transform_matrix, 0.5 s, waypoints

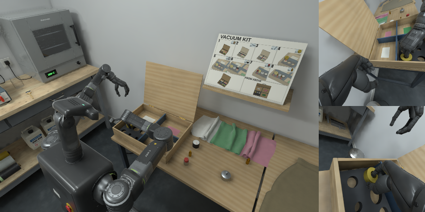R 510 196 37, 8 3 -100, 70 71 8, 2, tips 17 36 124, 17 61 126, 6 45 63, -10 43 56, -22 42 51. L 636 367 177, -15 -10 -98, -57 82 1, 31, tips 15 -23 124, 21 -70 125, 4 -70 125, -12 -70 121, -27 -72 109. Base. Camera -85 -551 903, 63 49 -60, 58 -81 -6
right matrix: -0.707 0.703 0.078 0.510 0.706 0.707 0.028 0.196 -0.035 0.075 -0.997 0.037; gripper: 0.002; thumb: 0.017 0.036 0.124; index: 0.017 0.061 0.126; middle: 0.006 0.045 0.063; ring: -0.010 0.043 0.056; little: -0.022 0.042 0.051
left matrix: -0.805 -0.574 -0.150 0.636 -0.565 0.819 -0.096 0.367 0.178 0.007 -0.984 0.177; gripper: 0.031; thumb: 0.015 -0.023 0.124; index: 0.021 -0.070 0.125; middle: 0.004 -0.070 0.125; ring: -0.012 -0.070 0.121; little: -0.027 -0.072 0.109
base: 0.000 0.000 0.000

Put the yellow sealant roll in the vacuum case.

right matrix: -0.707 0.703 0.078 0.510 0.707 0.707 0.028 0.195 -0.036 0.075 -0.997 0.036; gripper: 0.013; thumb: 0.015 0.026 0.125; index: 0.015 0.066 0.126; middle: 0.006 0.043 0.070; ring: -0.010 0.041 0.062; little: -0.021 0.040 0.056
left matrix: -0.805 -0.573 -0.149 0.636 -0.566 0.819 -0.095 0.367 0.177 0.008 -0.984 0.177; gripper: 0.032; index: 0.021 -0.070 0.126; ring: -0.012 -0.071 0.122
